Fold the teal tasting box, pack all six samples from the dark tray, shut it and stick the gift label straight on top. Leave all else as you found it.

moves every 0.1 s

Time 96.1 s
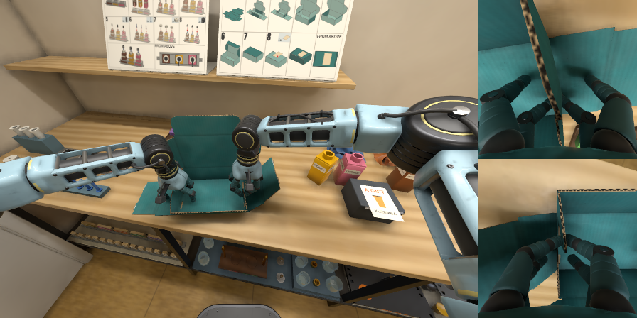C543 R505610330500600499400500496000t518502627i519515630m481525631r481476631e571537299 L448621333501599512401500511078t519548632i519453631m481493630r481508631e388554280 E500543

R498515518
R499515514
R499513511e494504502
R499510507
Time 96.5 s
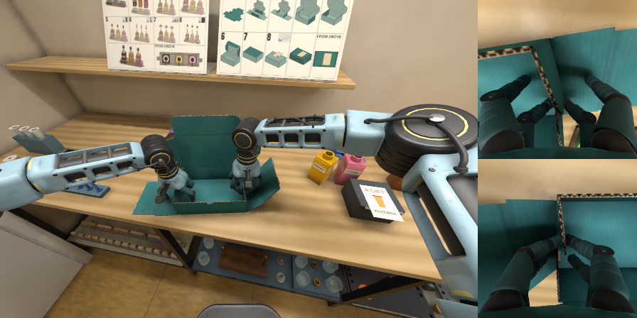C543 R505614335500600499400499496000t518502627i519515630m481524631r481476631e569540300 L448621333501599512401500511078t519548632i519453631m481493630r481508631e388554280 E500543

R499506504
hold
hold
R499502502 L499509501497496499500t500499499
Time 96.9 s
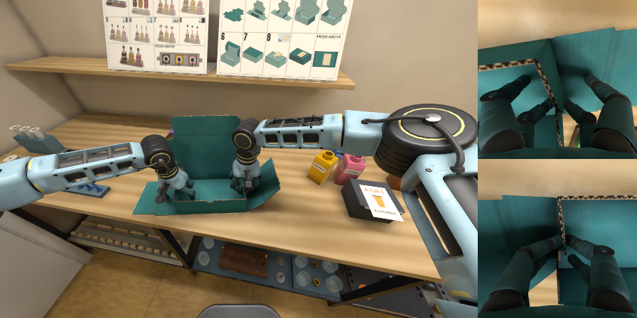C543 R505615336499600499400499496000t518502627i519515630m481524631r481476631e569540300 L448621333501599512401500511078t518548632i519453631m481493630r481508632e388554280 E500543

R499501502 L500505501493492499500t500498499
L501501501491488499500t501497498
R499500500 L502497501490488500500t501496499
L502496501493491500500
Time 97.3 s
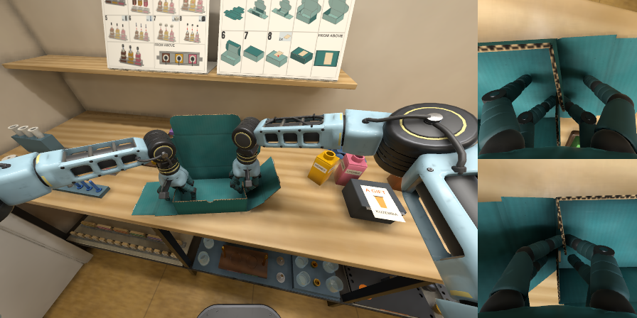C543 R505615335500600499400500496000t518502627i519516630m481524631r481476631e569539299 L449620332501600502400501499074t519545630i519455631m481493630r481508631e391554281 E500543

R500500498 L501497500t500501500
hold
hold
hold
Rm500492500r500509500
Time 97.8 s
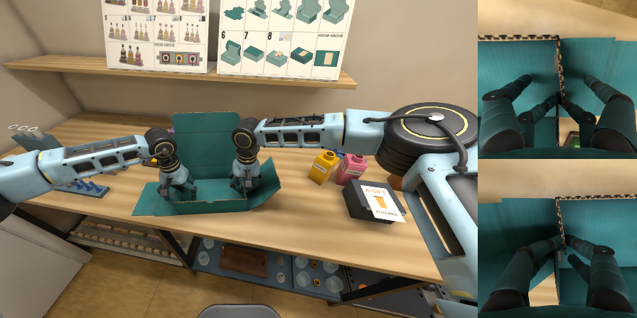C543 R505614335500600500400500496000t518502627i519516630m481524631r481476631e569539299 L449620332501600500400501497075t519546630i519455632m481493630r481508631e392554282 E500543

Rm500483496r500518495
Rm500482494r500518494
Rm500482493r500518493
Rm500483491r500517491
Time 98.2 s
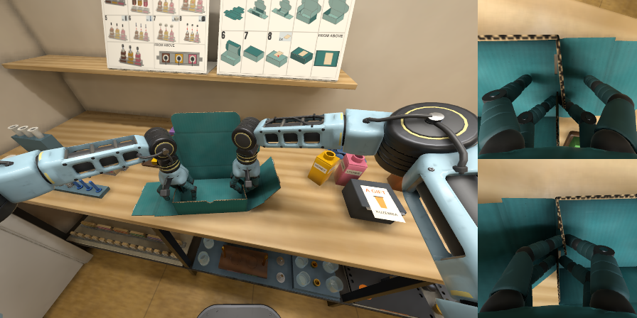C543 R505614335500600500400500496000t518502627i519516630m481508627r481492627e569539299 L449620332501600500400501497075t519546630i519455632m481493630r481508631e392554282 E500543

Rm500483491r500516491
Rr500516490
Rm500484491
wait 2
Lt500478501i500517499m500491499r500509499
Li500519500m500492499r500508499
